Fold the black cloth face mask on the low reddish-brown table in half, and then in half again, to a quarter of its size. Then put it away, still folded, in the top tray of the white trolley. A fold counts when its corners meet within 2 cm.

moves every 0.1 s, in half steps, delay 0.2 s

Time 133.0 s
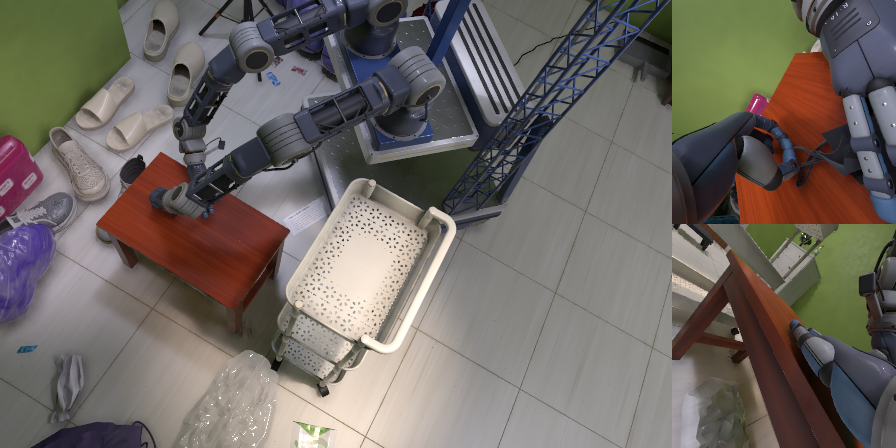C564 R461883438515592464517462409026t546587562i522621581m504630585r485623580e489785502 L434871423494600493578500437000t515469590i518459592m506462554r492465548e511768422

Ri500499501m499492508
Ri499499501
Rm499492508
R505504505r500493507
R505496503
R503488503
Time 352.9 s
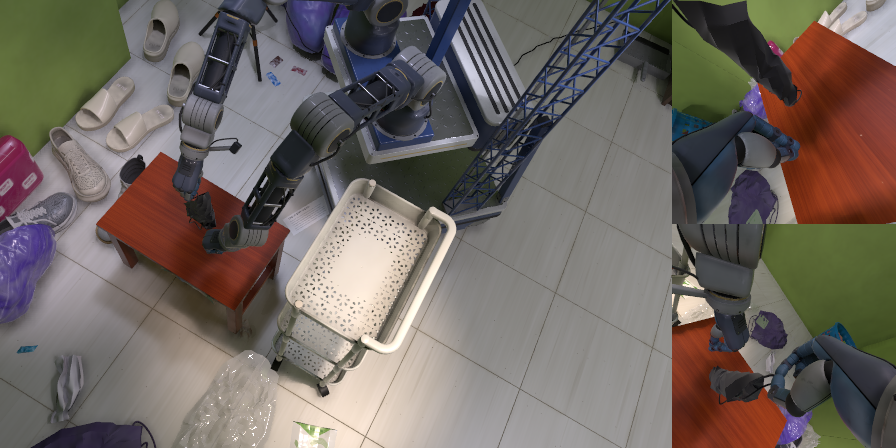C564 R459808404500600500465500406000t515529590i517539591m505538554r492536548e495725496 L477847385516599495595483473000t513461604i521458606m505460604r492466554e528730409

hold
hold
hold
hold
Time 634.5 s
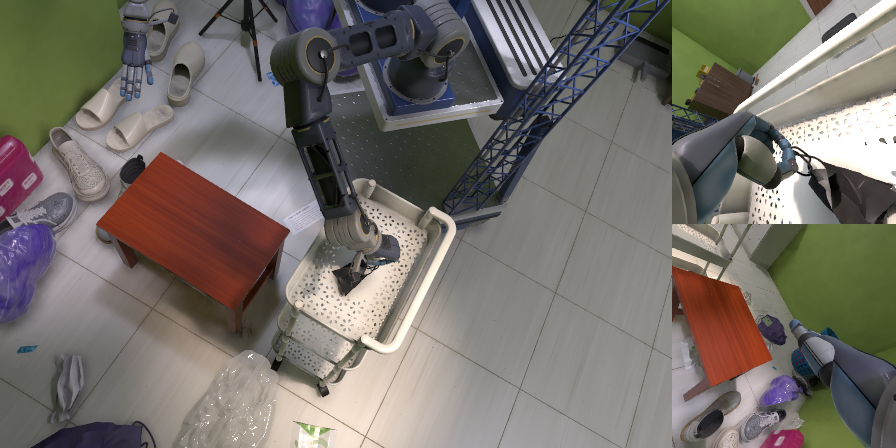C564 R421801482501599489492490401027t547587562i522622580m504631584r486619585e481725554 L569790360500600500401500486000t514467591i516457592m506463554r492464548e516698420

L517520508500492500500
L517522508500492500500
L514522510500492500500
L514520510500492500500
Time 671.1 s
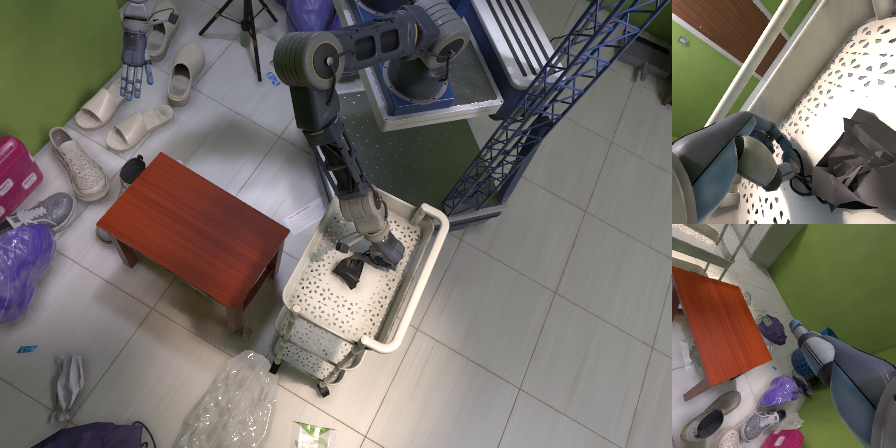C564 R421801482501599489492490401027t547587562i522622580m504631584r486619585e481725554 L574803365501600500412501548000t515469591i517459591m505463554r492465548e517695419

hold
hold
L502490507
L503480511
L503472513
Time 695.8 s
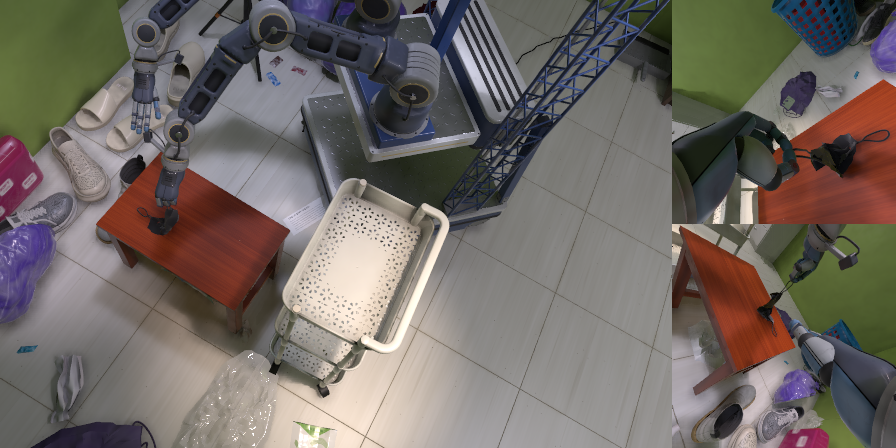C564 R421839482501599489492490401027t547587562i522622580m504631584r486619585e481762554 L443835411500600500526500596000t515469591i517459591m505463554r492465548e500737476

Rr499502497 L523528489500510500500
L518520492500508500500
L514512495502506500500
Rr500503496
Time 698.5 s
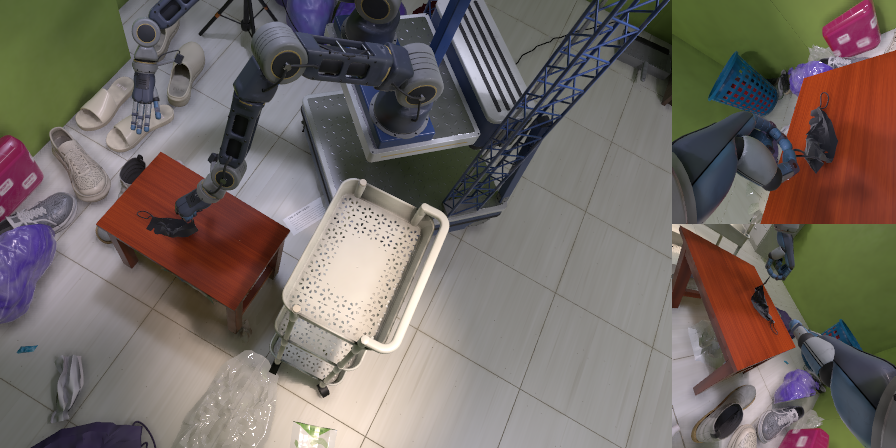C564 R421839482501599489492490401027t547587562i522622580m504631584r486619585e481762554 L456845408500600499593500536000t515469591i517459591m505463554r492465548e506728447

Rr500499500 L520512501500536500500
Rr500502497 L520512501500534500500
L518510500500528500500
L514506501500522500500
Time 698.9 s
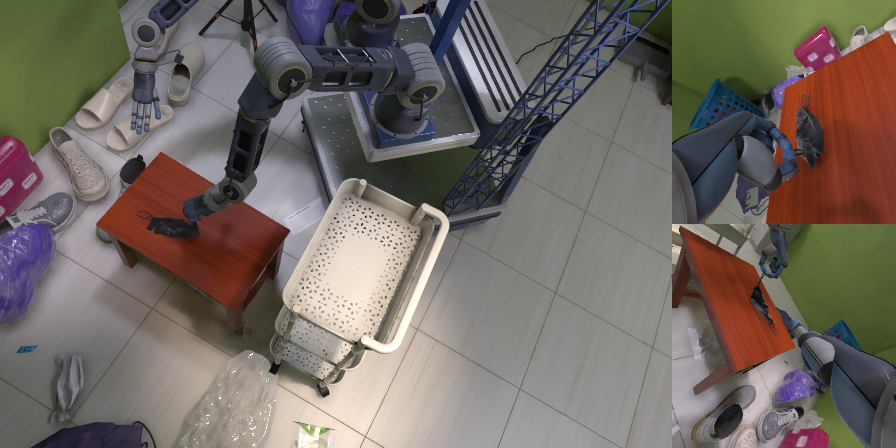C564 R421839482501599489492490401027t547587562i522622580m504631584r486618587e481762554 L460848408500600500600500510000t515469591i517459591m505463554r492465548e508730439

hold
hold
L502498500502500500500
hold
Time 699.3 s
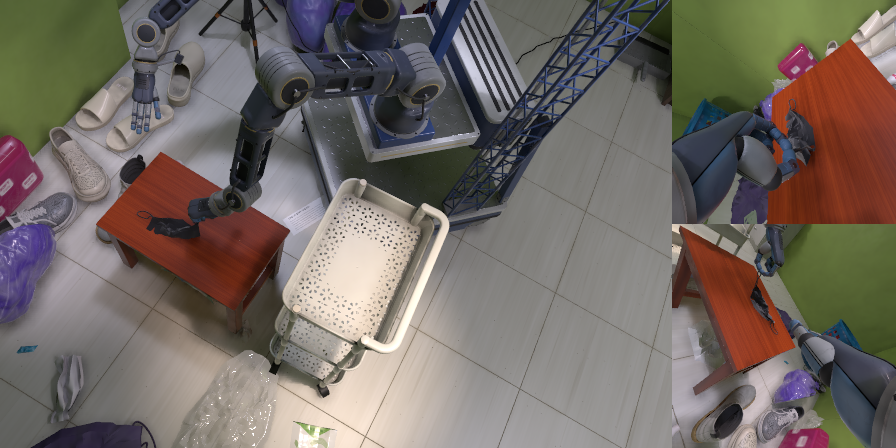C564 R421839482501599489492490401027t547587562i522622580m504631584r486619586e481762554 L463849408500600500600500496000t515469591i517459591m505463554r492465548e508731436

L500498498500500500500
hold
hold
hold
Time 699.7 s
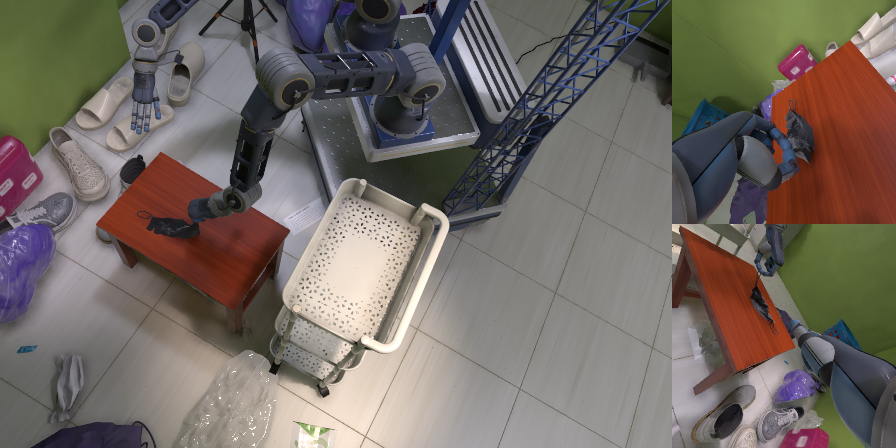C564 R421839482501599489492490401027t547587562i522622580m504631584r486619585e481762554 L463849408500600500600500496000t515469591i517459591m505463554r492465548e509731436

hold
hold
hold
L508504502
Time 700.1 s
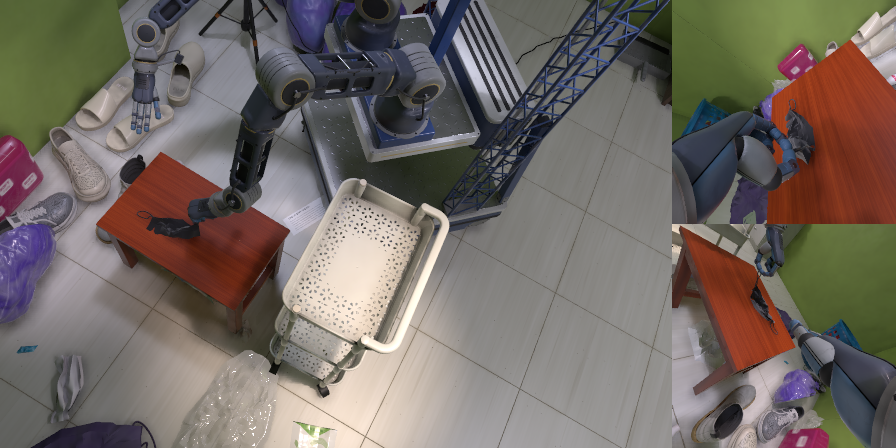C564 R421839482501599489492490401027t547587562i522622580m504631584r486619585e481762554 L463849408500600500600500496000t515469591i517459591m505463554r492465548e509731436

L516512504
L521520505498500500500
L526524504
L526524504500502498500
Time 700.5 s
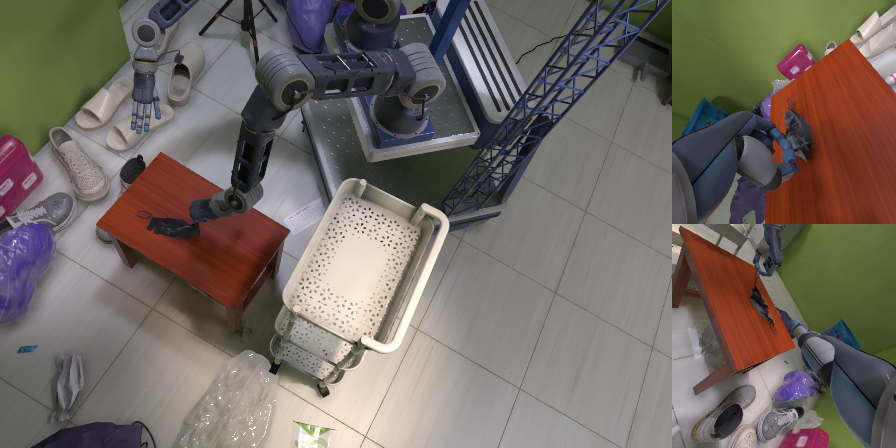C564 R421839482501599489492490401027t547587562i522622580m504631584r486619585e481762554 L465851408500600500600500496000t515469591i517459591m505463554r492465548e508732436

L528524505
L527524507
L527524507
L526522504499500498500
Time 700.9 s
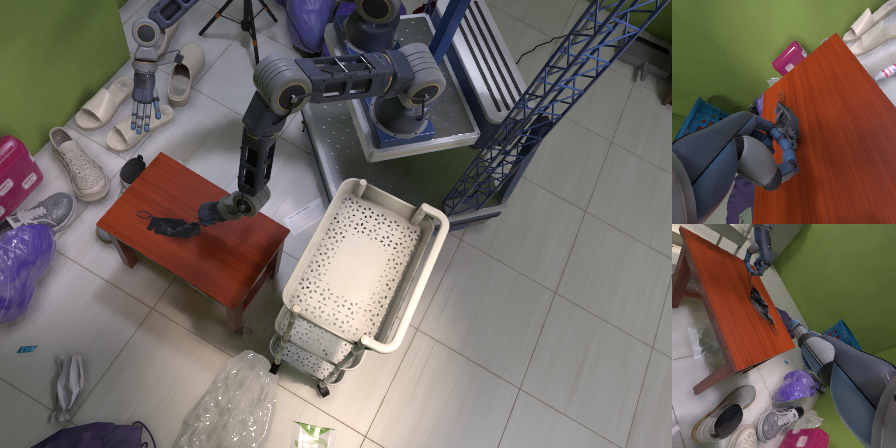C564 R421839482501599489492490401027t547587562i522622580m504631584r486619585e481762554 L470857409501600500600499496000t515469591i517459591m505463554r492465548e507736435

Rr500499500 L526522504e492520508
Rr500502497 L525520506
L525520506500500498500
Rr499504495 L525520506
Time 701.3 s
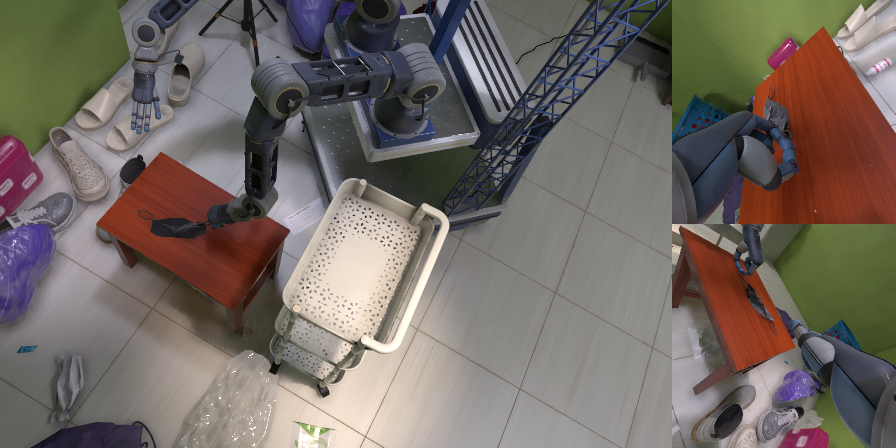C564 R421839482501599489492490401027t547587562i522622580m504631584r486618587e481762554 L476862410502600499600498496000t515469591i517459591m505463554r492465548e506740436

L525520506500500498500
L525520506499500498500
L523518506
L519514505500500498500
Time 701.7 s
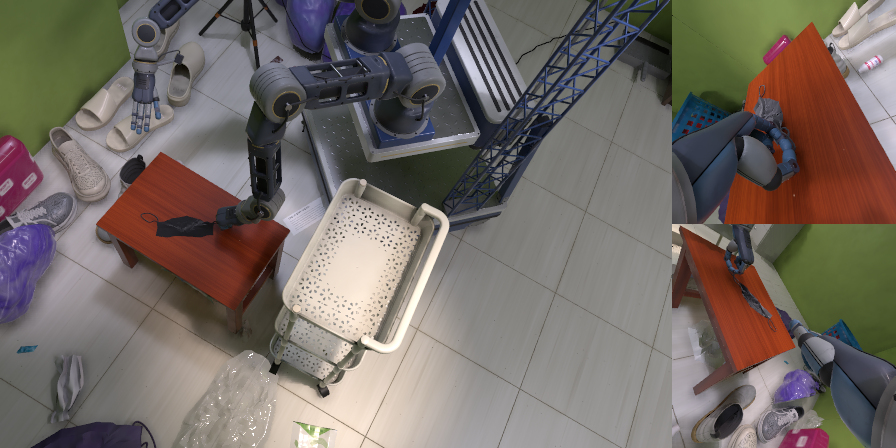C564 R421839482501599489492490401027t547587562i522622580m504631584r485619585e481762554 L481867412504600499600496496000t515469591i517459591m505463554r492465548e505744436

L516510502
hold
L502500500
hold
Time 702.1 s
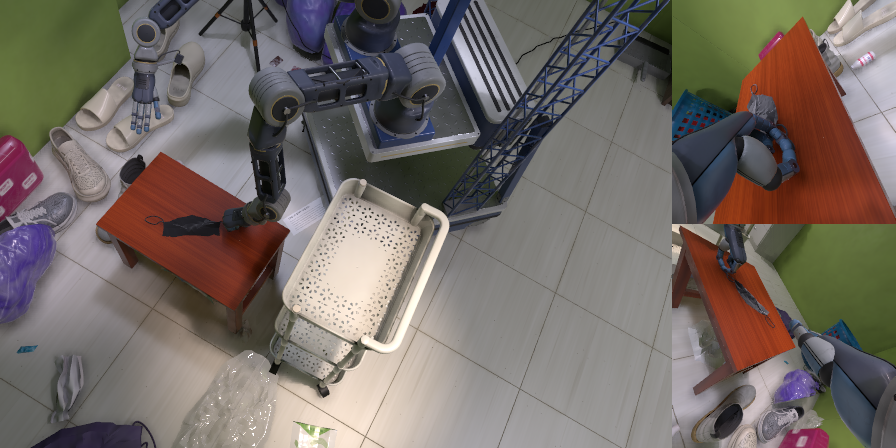C564 R421839482501599489492490401027t547587562i522622580m504631584r485619585e481762554 L485870412505600499600495496000t515469591i517459591m505463554r492465548e505746435

hold
L497484503500496500500
L490470506500490500500
L484456506500486500500
Rr500499500 L480448506500486500500
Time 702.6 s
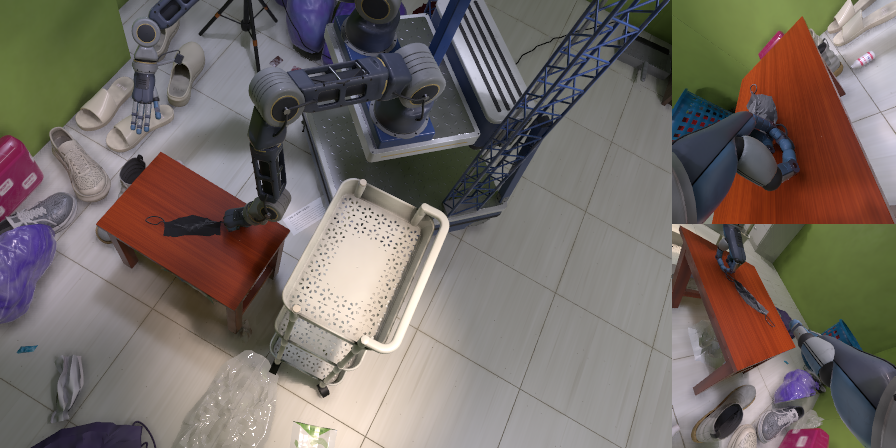C564 R421839482501599489492490401027t547587562i522622580m504631584r485619585e481762554 L485868413505600499600495498000t515469591i517459591m505463554r492465548e505743436

Rr500502497 L474446504500492500500
Rr500503496 L471450501e507456514
L466452498e508462510
L462454497e511464505
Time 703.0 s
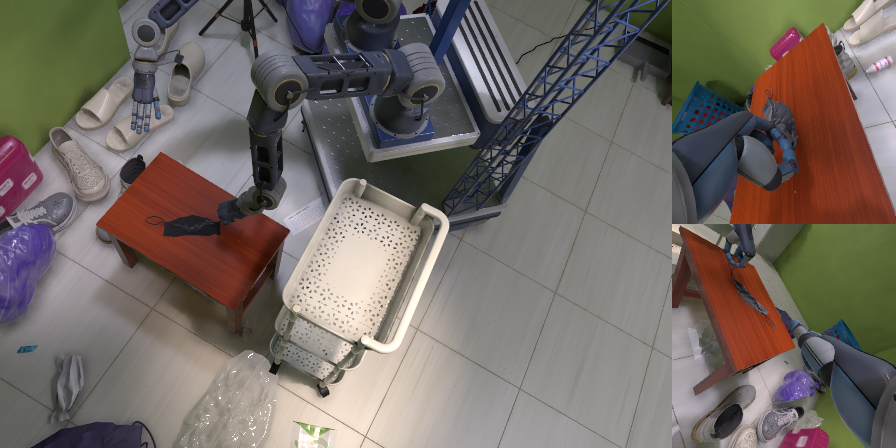C564 R421839482501599489492490401027t547587562i522622580m504631584r485618587e481762554 L480858414505600500600495506000t515469591i517459591m505463554r492465548e507732440

L457460498e510472502
L453464497
R500498500 L451468498
L450474496
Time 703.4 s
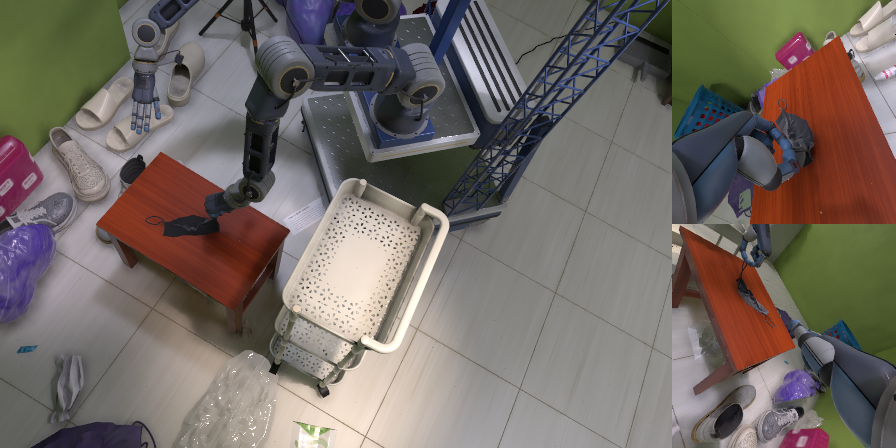C564 R421839482501599489492490401027t547587562i522622580m504631584r485619585e481762554 L470849413505600500600495506000t515469591i517459591m505463554r492465548e509726440

L445480497
L446486495
L445492497
L443498497
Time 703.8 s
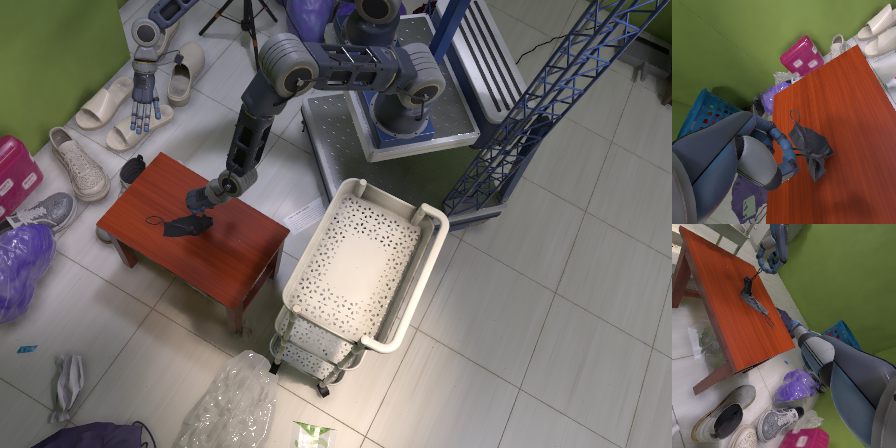C564 R421839482501599489492490401027t547587562i522622580m504631584r485619585e481762554 L459844413505600500600495506000t515469591i517459591m505463554r492465548e510725438

L443504497e496530483
Rr500499500 L445510497e493538486
Rr500502497 L445516497e490546489
L447522498e483552504
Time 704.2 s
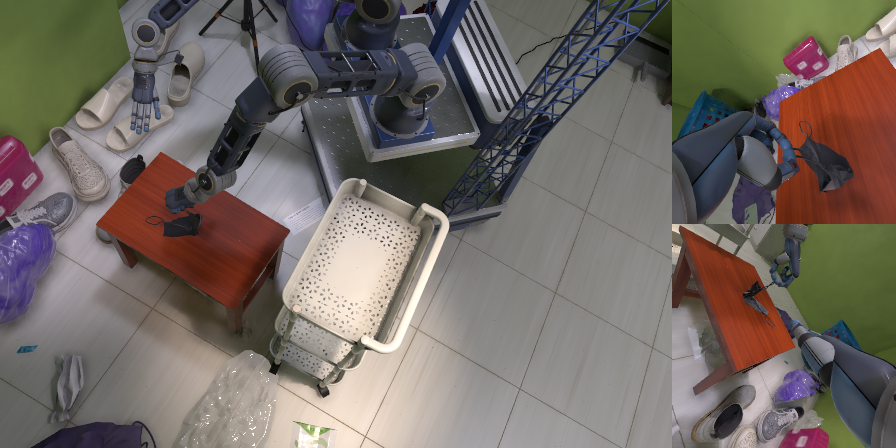C564 R421839482501599489492490401027t547587562i522622580m504631584r485619585e481762554 L446844412506600500600494506000t515469591i517459591m505463554r492465548e509731434

L451526497
L453530497
L460532496
L467532498
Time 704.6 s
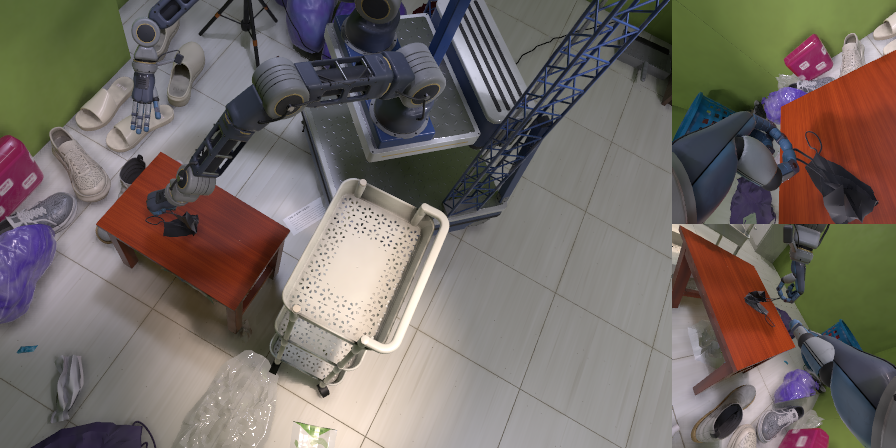C564 R421839482501599489492490401027t547587562i522622580m504631584r486619586e481762554 L435850411506600500600494506000t515469591i517459591m505463554r492465548e505743437

L472534497
L475534500
L482526500
L486518499
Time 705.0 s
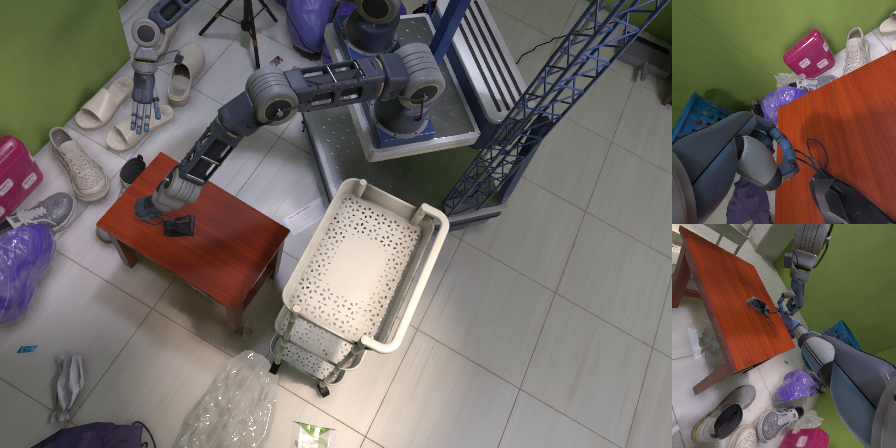C564 R421839482501599489492490401027t547587562i522622580m504631584r486619585e481762554 L427858411506600500600494506000t515468591i517459591m505463554r492465548e502757441

hold
L500502500
hold
hold
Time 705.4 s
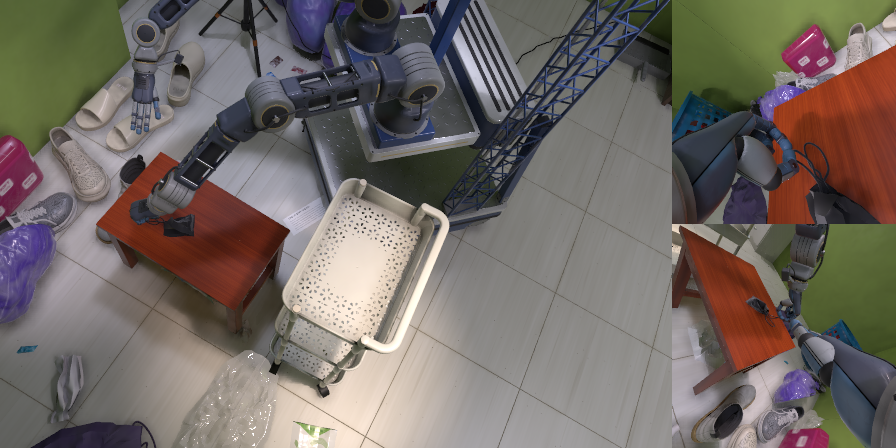C564 R421839482501599489492490401027t547587562i522622580m504631584r486619585e481762554 L425861410505600500600495506000t515468591i517459591m505463554r492465548e502762442

hold
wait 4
R502504500e500508500 L500496500e500502500
R502512500e500516500 Le500502502
R502518500e499522498 L502496500e497498503
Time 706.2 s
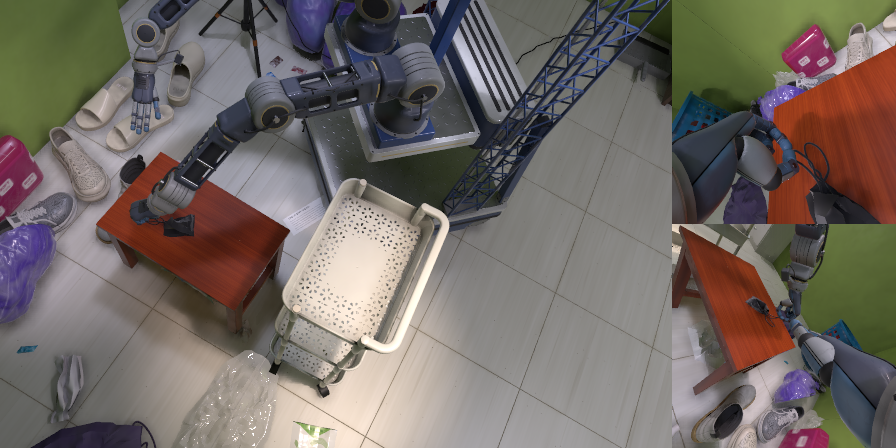C564 R421839482501599489492490401027t547587562i522622580m504631584r486619585e481763554 L425862410505600500600495506000t515468591i517459591m505463554r492465548e502762442

R500522500r500499500e500526498 Le499498504
R500528500r500502497e500532498 Le499502504
R502532500e500536498 Le501504504
R502536499e500540498 L502498500e501506506
